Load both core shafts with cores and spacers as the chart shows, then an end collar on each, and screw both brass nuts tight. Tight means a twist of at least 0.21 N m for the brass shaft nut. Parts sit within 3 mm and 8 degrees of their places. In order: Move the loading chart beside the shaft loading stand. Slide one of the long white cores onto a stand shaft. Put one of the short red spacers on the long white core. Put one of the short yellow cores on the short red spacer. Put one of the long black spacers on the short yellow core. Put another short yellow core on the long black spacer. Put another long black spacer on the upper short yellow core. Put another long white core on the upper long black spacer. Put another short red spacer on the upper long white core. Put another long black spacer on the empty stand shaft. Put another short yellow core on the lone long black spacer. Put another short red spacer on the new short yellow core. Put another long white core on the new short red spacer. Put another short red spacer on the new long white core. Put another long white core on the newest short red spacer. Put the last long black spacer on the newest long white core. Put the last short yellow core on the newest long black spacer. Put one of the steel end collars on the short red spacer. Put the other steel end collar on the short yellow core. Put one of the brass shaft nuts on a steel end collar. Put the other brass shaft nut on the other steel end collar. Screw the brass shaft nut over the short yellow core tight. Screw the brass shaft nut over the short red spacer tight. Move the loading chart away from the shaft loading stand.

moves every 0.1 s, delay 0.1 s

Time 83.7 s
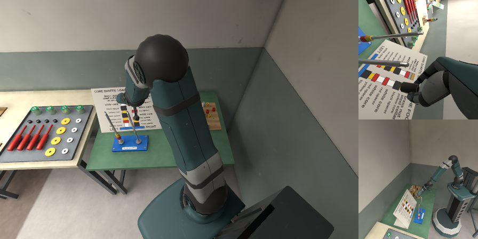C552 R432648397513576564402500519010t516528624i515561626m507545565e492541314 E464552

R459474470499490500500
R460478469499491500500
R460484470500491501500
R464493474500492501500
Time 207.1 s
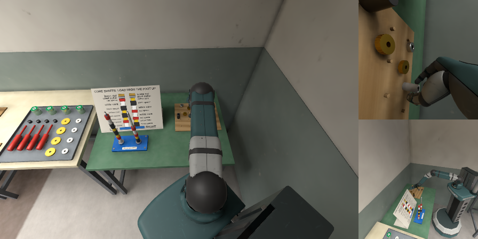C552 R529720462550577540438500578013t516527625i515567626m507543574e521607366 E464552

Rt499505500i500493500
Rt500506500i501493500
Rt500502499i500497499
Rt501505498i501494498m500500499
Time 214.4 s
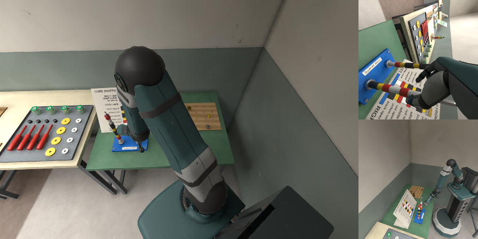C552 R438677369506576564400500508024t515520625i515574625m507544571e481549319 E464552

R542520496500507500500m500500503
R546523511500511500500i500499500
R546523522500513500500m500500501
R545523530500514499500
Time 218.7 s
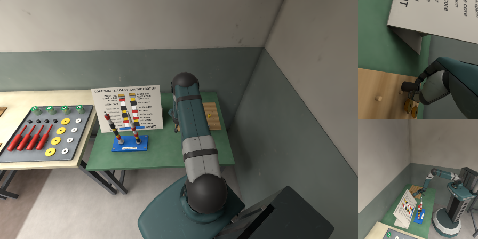C552 R497720434541577549424500565008t515531625i515565625m506543573e504594362 E464552

R500493500m500500497
R499481499m500500497
R494468495500498500500t501506498m500500497
R486459488500497499500m500500497
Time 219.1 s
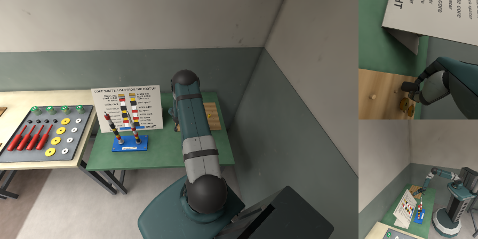C552 R496712433541577550423500564008t515531624i515565625m506544569e504587360 E464552

R478455482500495500500
R473455478500494500500m500500497
R471458475500493500500
R469460473500493500500
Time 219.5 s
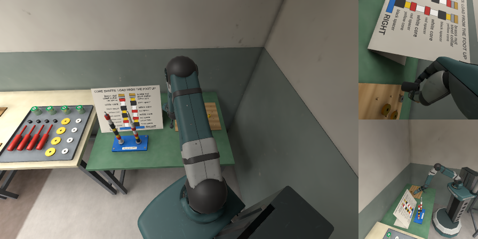C552 R486694424537576553418500557008t515531624i515565625m506544566e500570351 E464552

R468460472499492500500
R468460472499492500500
R468460472500492500500
R467459473500492500500
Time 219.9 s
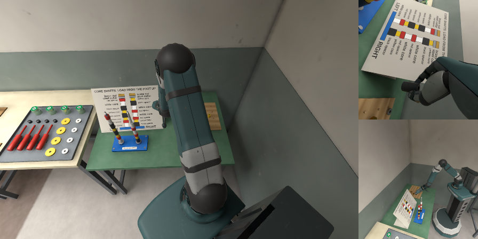C552 R473677413531576557412500547008t515531624i515565625m506544565e497555337 E464552

R467459473500492500500
R467460472499492500500
R467460472499491500500
R467460472500491500500
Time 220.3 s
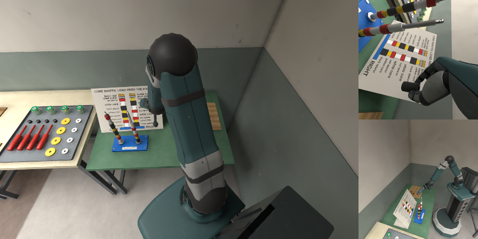C552 R459660401524576560407500536008t515531624i515565625m506544565e497543320 E464552

R467461472500491500500
R466461472500491500500
R466464472499491500500
R465469471499491500500
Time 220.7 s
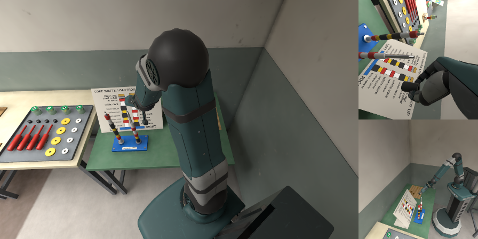C552 R446644390516576563403501524008t515531624i515565625m506544565e501535305 E464552

R468479474500491500500
R475492479500493500500
R483500486500496501500
hold
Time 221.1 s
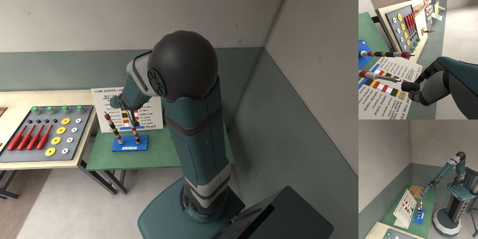C552 R436639381509576564401500514008t515531624i515565625m506544565e501534300 E464552

R497501498500499500500
hold
hold
R499501500
R499502500
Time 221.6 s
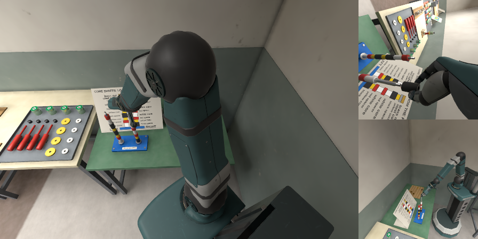C552 R435639381509576564401500513008t515531624i515565625m506544565e501534300 E464552

R500504500
R500505500
R501505500
R500505500
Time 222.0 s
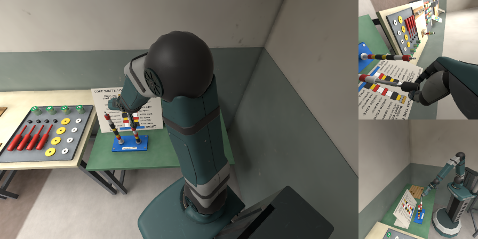C552 R435641381509576564401500513008t515531624i515565625m506544565e500535301 E464552

R500504500
R500504500
R501504500
hold
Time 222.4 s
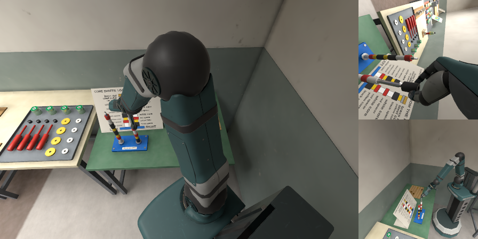C552 R435643381509576564401500513008t515531624i515565625m506544565e499535302 E464552

R500500500
hold
hold
R500511500
R500524500
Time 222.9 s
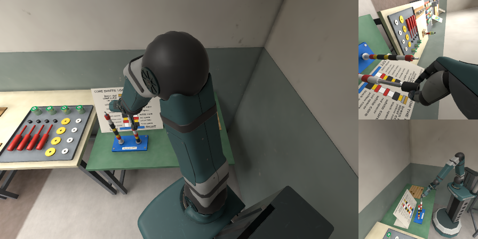C552 R435643381508576564401500513008t515531624i515565625m506544565e498535303 E464552

R500537500
R501543500
R501539499
R501529498
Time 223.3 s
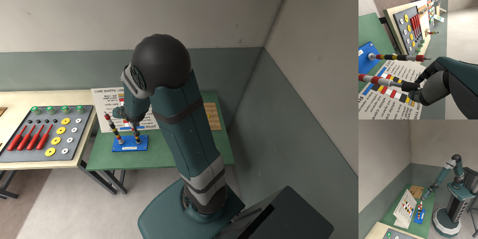C552 R435659381509576564401500513008t515531624i515565625m506544565e489542313 E464552

R501515498
R501505499
hold
hold
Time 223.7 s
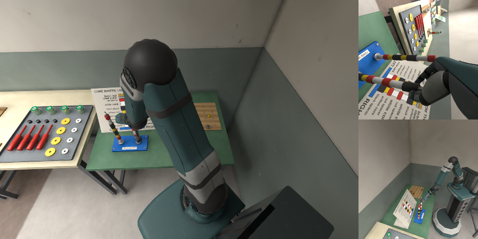C552 R435665380509576564401500513008t515532624i515565625m506544565e487544316 E464552

R501500499t501503500i501497500
R501500498t500499500i500499500
R500500498t500498500i500502500
R500500497t500495500i500504500
R499500488500498500500t500491500i500507500m500500502
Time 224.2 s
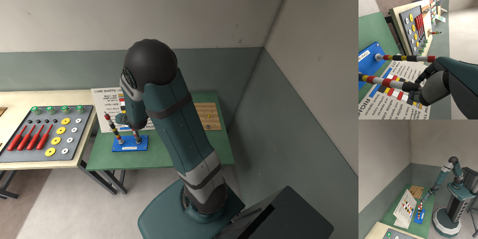C552 R435665380508576564401500513011t515530624i515568625m506544565e487544315 E464552

R498500478500496500500m500501504
R501502469500495500500t500494500i500502500m500500506
R507506468500496500500m500500506
R518512481500500500500
